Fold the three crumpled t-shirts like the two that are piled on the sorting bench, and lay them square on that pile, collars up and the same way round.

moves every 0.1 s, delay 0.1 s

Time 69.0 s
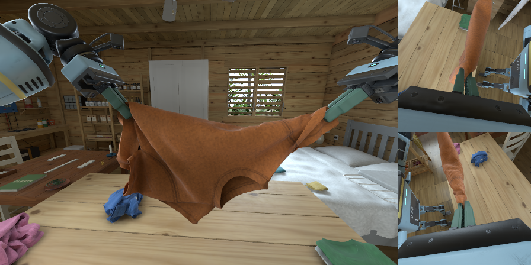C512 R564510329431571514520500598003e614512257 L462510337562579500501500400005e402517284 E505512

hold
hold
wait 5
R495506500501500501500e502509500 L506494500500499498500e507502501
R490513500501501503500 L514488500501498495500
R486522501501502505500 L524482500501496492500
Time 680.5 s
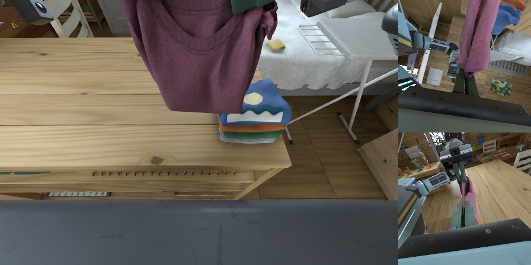C558 R511520312406535500502503600004e612554286 L491517312591541500499503600004e390548288 E500558

B503471500
B502473500
B502474500
B502475500
B502476500
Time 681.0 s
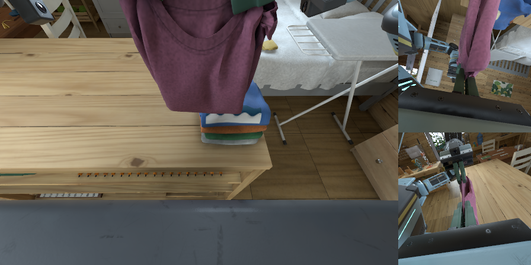C558 R511520312406535500502503600004e613554286 L491517312591540500499503600004e390548288 E500558

B501477500
B501478500
B501480500
B502481500
B502483500
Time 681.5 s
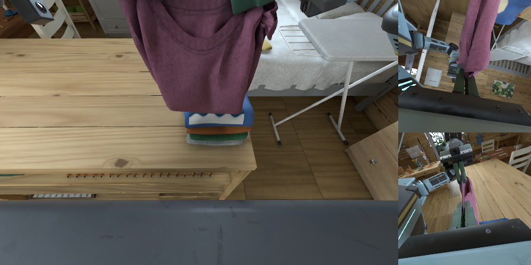C558 R511520312406535500502503600004e613554286 L491517312591541500499503600004e390548288 E500558

B501484500
B501485500
B501486500
B501488500
B501490500
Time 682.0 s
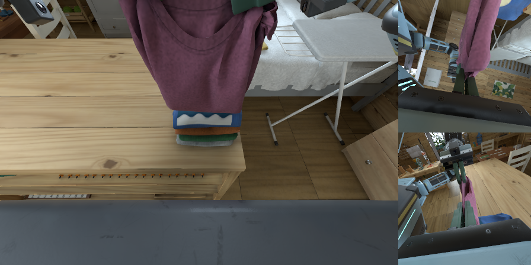C558 R511520312406535500502503600004e612554286 L491517312591541500499503600004e390548288 E500558

B501491500
B500492500
B500494500
B500496500
B501497500
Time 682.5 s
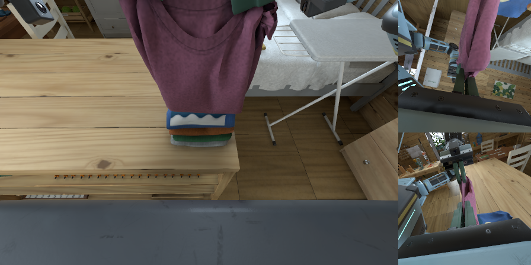C558 R511520312406535500501503600004e612554286 L491517312591541500499503600004e390548288 E500558

hold
hold
hold
hold
hold
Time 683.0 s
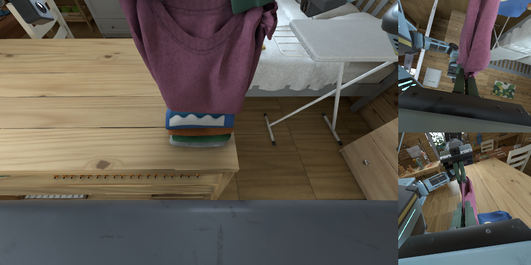C558 R511520312406535500502503600004e613554286 L491517312591541500499503600004e390548288 E500558

E500492
E500471
E500448
E500436
E500447
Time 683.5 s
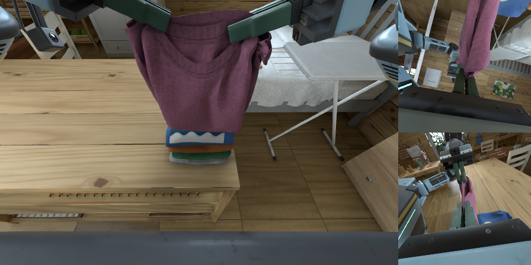C548 R511523309406535500501503600004e613557283 L491520310591541500499503600004e390551286 E500548

hold
hold
hold
hold
hold
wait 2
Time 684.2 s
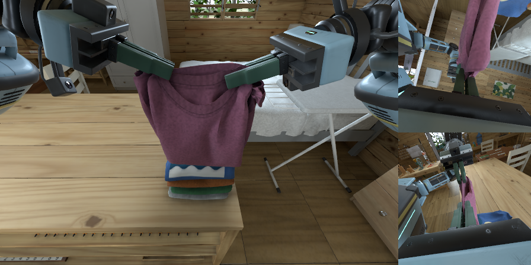C542 R511526308406535500501503600004e613559282 L491522309591541500499503600004e390553284 E500542

R500502500 L500502500
R500504501500500499500 L500505500500500499500
R500506502500500498500 L500507501500500497500
R501508502500499497500 L500509501500499497500
R501509502500499497500 L499511501500499497500
R500509502500500497500 L499510500500500497500
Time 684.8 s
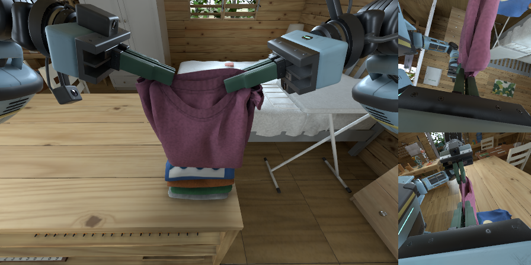C542 R511529309407538499501503600004e613560282 L491526309593537500498503600004e389558282 E500542

R500507501499500497500 L499508501500500497500
R501504501 L500506501
L500503501
hold
hold
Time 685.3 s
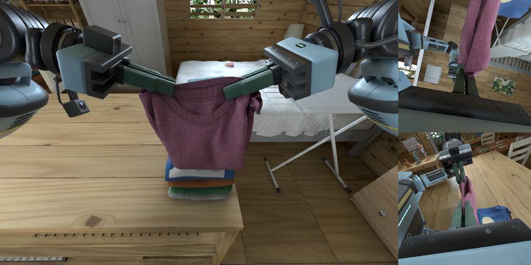C542 R511531310409541499500504600004e613560282 L490529310594534501498503600004e388561281 E500542

hold
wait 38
R500502499500500501500 L500501500500500501500
R499504499500500502500 L500502499500500502500
R499507500500500504500 L500502499499500504500
R499508500500500505500 L499503500499500505500
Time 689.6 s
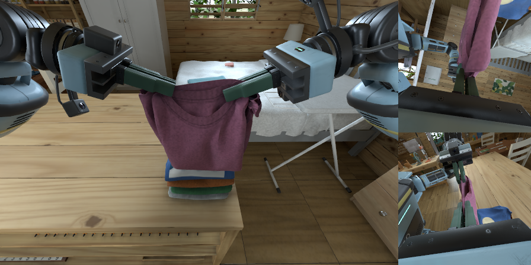C542 R511533309407538499500503600004e613563281 L490530309593537501498503600004e388560282 E500542

R499507500500500505500 L499503501500500505500
R499504500500500504500 L499502500500500504500
R500502500
hold
hold
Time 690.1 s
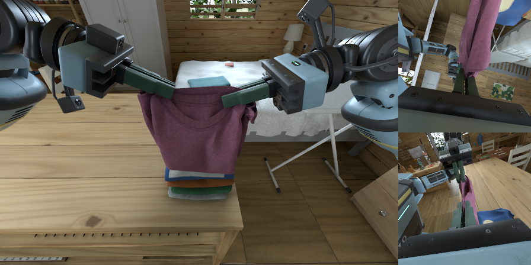C542 R511535309405533499500503600004e614566280 L490531309591542500498503600004e388558282 E500542

hold
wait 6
R499502500 L499503500500500499500
R497505500499500499500 L498506500499500499500
R496509500498500498500 L495510500498499498500
R495511500498501498500 L494513500498499498500
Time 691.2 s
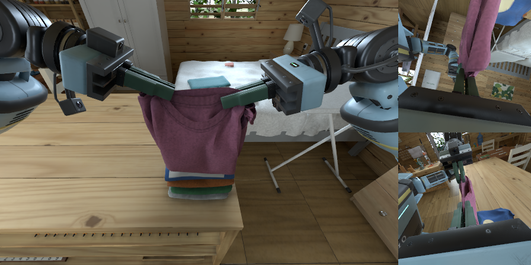C542 R510536309406534499500504600004e613567280 L489532309591541500498504600004e387560281 E500542

R496514500495502498500 L495517501495498498500
R497516502492503497500 L497519502492497498500
R499517508489503498500 L499519508489496499500
R501516513487504499500 L499517513487496500500
R501516515486504500500 L500516517487497500500e502503501
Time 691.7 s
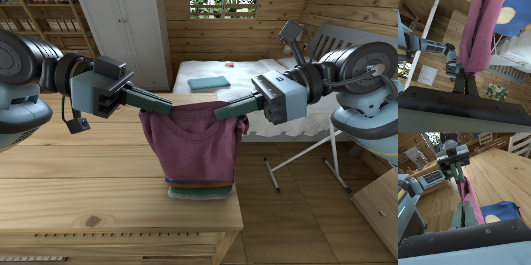C542 R509544312407537498505518598004e613569279 L488541312592538500493518598004e385566278 E500542

R500515515487504500500 L500514518488496500500
R499515516488504500500 L500513518488496500500
R499515516489504499500 L499514517488496501500
R501515515489503499500 L499515517488497501500
R502514514489503499500 L500515517489497500500
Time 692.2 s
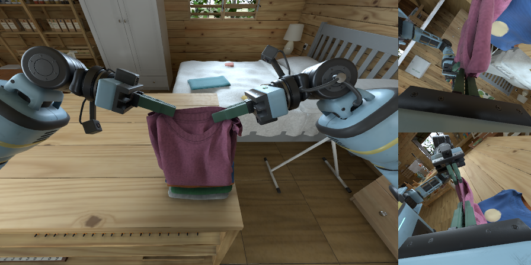C542 R508553320407537496512540591004e611572280 L487549321592538497487539591004e388568279 E500542

R501513515489503499500 L501515517490497500500
R499513516490503499500 L501513516490497501500
R499513516490503499500 L501513516490497501500
R500512516490503500500 L501513516490496501500
R501512516490503500500 L501515516490497501500
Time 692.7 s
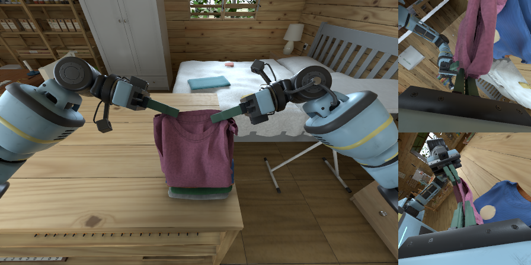C542 R509560328407537493517557581004e607573282 L488557330592538494482556581004e392570281 E500542

R501513517490503499500 L500516517490497501500
R501513517490503499500 L499515517490497500500
R500512517490503499500 L499513517490497500500
R500513517489504498500 L500514517489496501500
R500514516489504498500 L501515517488496502500
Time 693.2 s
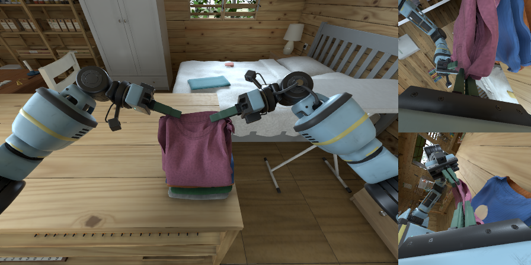C542 R509566337408537491522570568004e602574285 L488564339592538492477570568004e397572284 E500542

R500515516489504498500 L501516517488496502500
R500515516489504498500 L501516516489496502500
R501515516488504498500 L500516516489496502500e510497506
R501514515488504498500 L500516516489496502500
R500514515488504498500 L501516517489496502500
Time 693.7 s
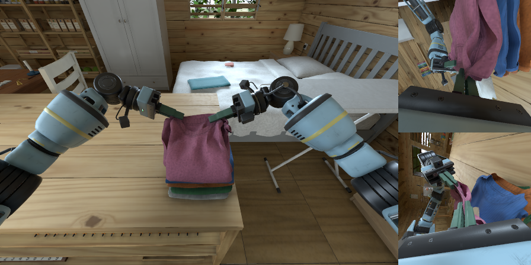C542 R509575346408538489528582549004e597573288 L488573348592539490470582549004e403571288 E500542

R500515515489504498500 L502517516488496502500
R501515514488504498500 L501516516487496502500
R501515513487504497500 L501517515487496502500
R501514512487504498500 L501516512488496502500
R501512510489504498500 L501514510489497502500
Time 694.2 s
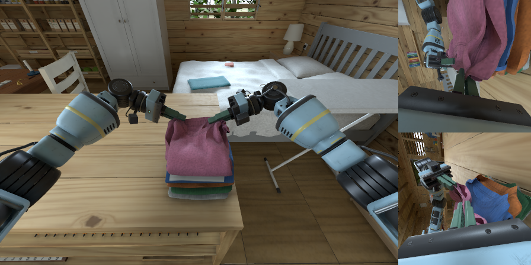C542 R509583353409539487535590527004e589572291 L489582356591539488465590527004e412570292 E500542

R501509507492503498500 L500510508491498501500
R501506504494501499500 L501506506494498501500
L501503503
L500501501499499500500
hold
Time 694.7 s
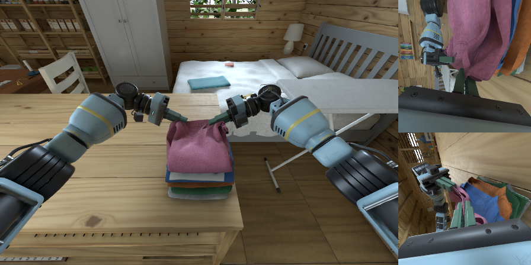C542 R510586356409539485537592515004e587572292 L489586360591540486462591515004e417569293 E500542

hold
hold
E500505
E500520
E500537
E500543
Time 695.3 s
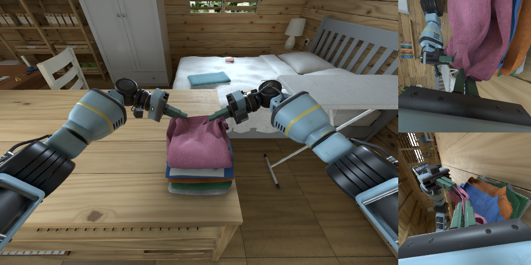C546 R510585357409539485537592515004e587570293 L489585360591539486463592515004e417568294 E500546

hold
hold
hold
hold
hold
hold
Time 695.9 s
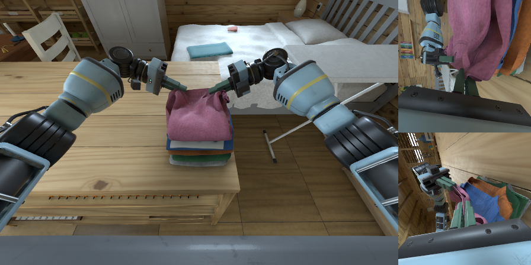C552 R510583358409539485537592515004e587568294 L489583361591539486463592515004e417566295 E500552

hold
R499497498502500500500 L500497497502501500500
R499494496504499501500 L499494494505502499500
R500490493507498501500 L499489492508502499500
R500487491510497502500 L499485490510503499500
R500484487513497502500 L500482487513504498500e481499494
R500482483515496502500 L500480483514504498500
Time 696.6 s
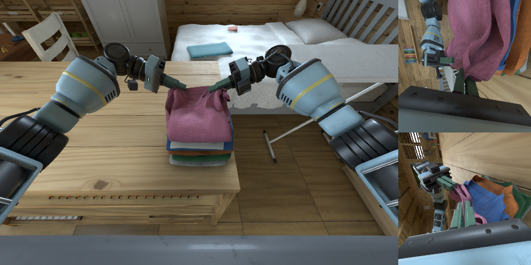C552 R509578354409539487534590528004e592569292 L489578358591540488465589528004e410567293 E500552

R499481481515495503500 L499478481514504498500
R498482482514495503500 L498477481514505498500
R499484482513496502500 L498480480514505498500
R501483481514496502500 L498482480514505497500
R501482480514495503500 L499482480514505497500
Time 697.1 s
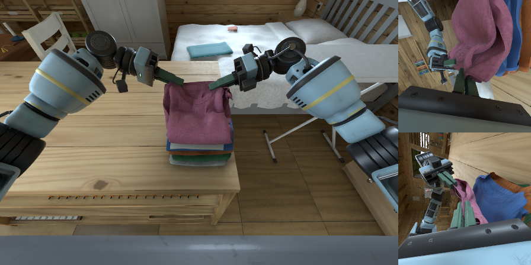C552 R509568345408538491528580553004e601570287 L488566347592539491471579554004e399567288 E500552

R500482481514495503500 L500481482513505498500
R500482482513495502500 L500481482513504499500
R501481482512496501500 L500481482513504499500
R502481482512496501500 L499481481512504499500e488494494
R502481482513496501500 L499480481512504499500
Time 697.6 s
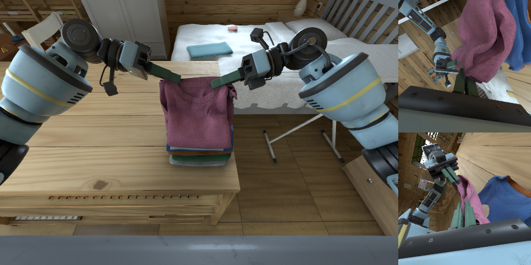C552 R509559334408537493520565573004e606569284 L488556337592538493479564574004e393566285 E500552

R501482481512496501500 L500481480512504499500
R500482481512497501500 L500483479512504499500
R499482482512497501500 L499483480512504499500
R498482483513496501500 L499482481513504500500
R498481484513496501500 L499480482513503500500
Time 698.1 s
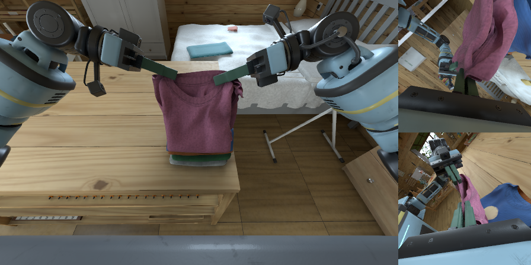C552 R509549325407537495514546587004e610567283 L488547327592538496485546588004e389564282 E500552

R499481485513496501500 L499479481513504499500
R500480485513496501500 L500479481512504499500
R500479485512496501500 L500479481512504500500
R500478484512496501500 L500479482513504500500e495489500
R501480483513496500500e505489500 L500481484513504500500
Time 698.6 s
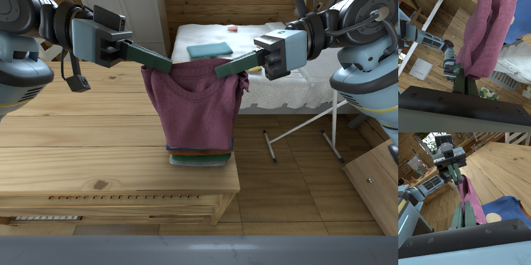C552 R509538316407537498507524597004e612564283 L488535316592538499491524597004e386560281 E500552

R501485485513496500500 L500484486512504500500
R500489487511496501500 L500488487511504500500
R500496489508497501500 L499496488508503500500
R501499492505498500500 L499499491506502500500
R500500495503499500500 L500500495
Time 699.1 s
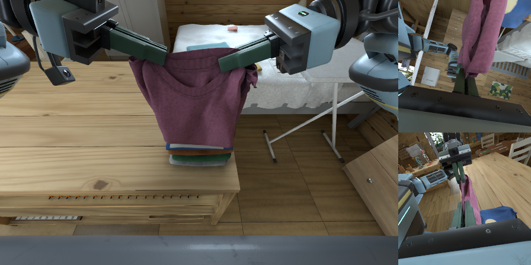C552 R509532309407536499501505600004e614561282 L487529309592538501497505600004e384558281 E500552

L500500498
hold
hold
hold
hold
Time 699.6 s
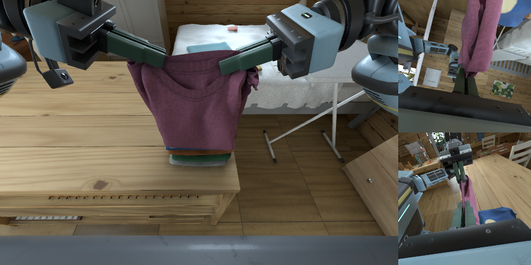C552 R509532308407536499500503600004e614561282 L488529308592538501498503600004e384558280 E500552

hold
hold
hold
hold
hold
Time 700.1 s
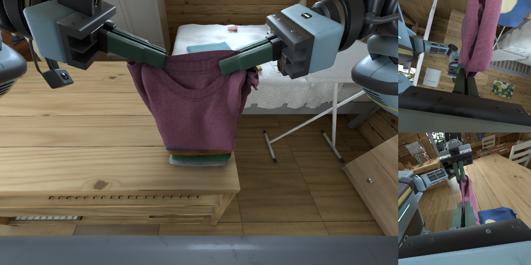C552 R509532308407536499500503600004e614561282 L488529308592538501498503600004e384558280 E500552

hold
hold
hold
hold
hold
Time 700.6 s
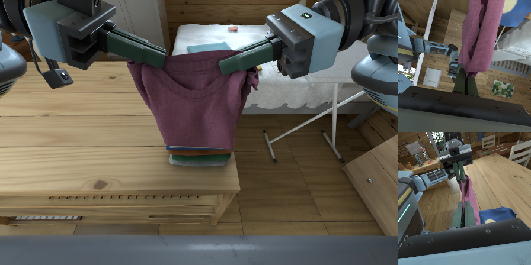C552 R509532308407536499500503600004e614561282 L488529308592538501498503600004e384558280 E500552

R501503500 L500503500
R500507500499501500500 L500507500499500500500
R500511500497501500500 L500511500497499500500
R500514500495501500500 L500514501496498500500
R500517503492503500500 L500517505492497500500
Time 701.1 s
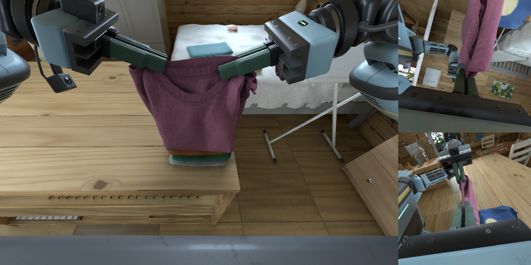C552 R509536308407536499501506600004e615564281 L488533308592538500497506600004e383560279 E500552

R500519507488504499500 L500519510488496500500
R500517511486504499500 L500517514486496500500
R499515514487504500500 L501514515487496500500
R500514515488504500500 L501514517488496500500
R501513516488503500500 L500514517488496500500
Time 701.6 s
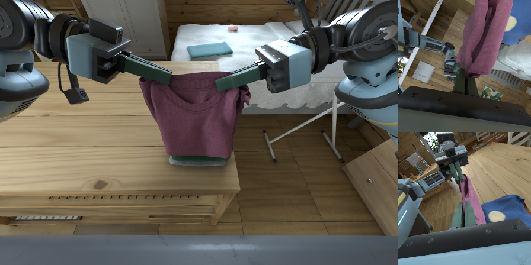C552 R509545313407537497508528596004e614567280 L488542314592538498490528596004e385564279 E500552

R501513516488503499500 L500514518488497501500
R500514515489503499500 L500515518489497501500
R501515515490503499500 L501516517490497501500
R501515516490503499500 L501515517490497500500e505502503
R501514517490504499500 L501514517490497500500
